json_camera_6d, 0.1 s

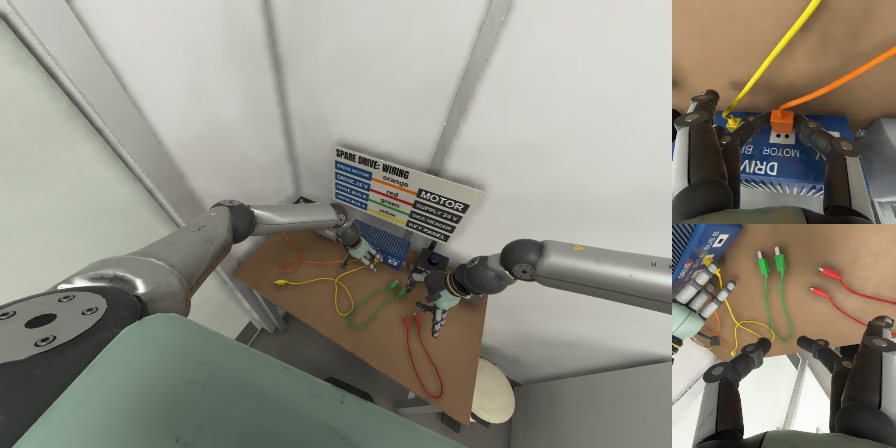R 229 210 648, -33 46 83, 51 82 -26, 29, tips 0 -24 145, 23 96 135, 0 23 146, -23 103 129. L 99 125 904, 27 43 86, -79 -41 45, 17, tips 0 17 143, 23 -79 145, 0 -18 146, -23 -80 144. Base. Camera 814, 0 -65 -76
{"right": {"position": [0.229, 0.210, 0.648], "rotation": [0.798, -0.337, 0.500, 0.508, 0.823, -0.255], "gripper": 0.029, "thumb": [0.000, -0.024, 0.145], "index": [0.023, 0.096, 0.135], "middle": [0.000, 0.023, 0.146], "ring": [-0.023, 0.103, 0.129]}, "left": {"position": [0.099, 0.125, 0.904], "rotation": [-0.549, 0.804, -0.229, -0.792, -0.413, 0.449], "gripper": 0.017, "thumb": [0.000, 0.017, 0.143], "index": [0.023, -0.079, 0.145], "middle": [0.000, -0.018, 0.146], "ring": [-0.023, -0.080, 0.144]}, "base": [0.000, 0.000, 0.000]}

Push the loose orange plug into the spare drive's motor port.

{"right": {"position": [0.229, 0.210, 0.648], "rotation": [0.798, -0.337, 0.500, 0.508, 0.823, -0.256], "gripper": 0.029, "thumb": [0.000, -0.025, 0.145], "index": [0.023, 0.100, 0.131], "middle": [0.000, 0.023, 0.146], "ring": [-0.023, 0.102, 0.129]}, "left": {"position": [0.100, 0.125, 0.905], "rotation": [-0.546, 0.812, -0.207, -0.788, -0.415, 0.454], "gripper": 0.002, "thumb": [0.000, -0.007, 0.131], "index": [0.023, -0.079, 0.145], "middle": [0.000, 0.022, 0.123], "ring": [-0.023, -0.081, 0.144]}, "base": [0.000, 0.000, 0.000]}
